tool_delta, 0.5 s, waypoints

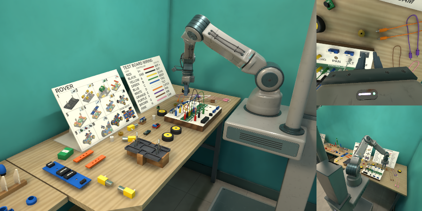R 189 521 1492, 0 100 0, 30 0 95, 22. Base. Camera 609, 1 38 93, 100 -2 0

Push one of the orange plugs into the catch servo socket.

R507516505504520460500 B500500500
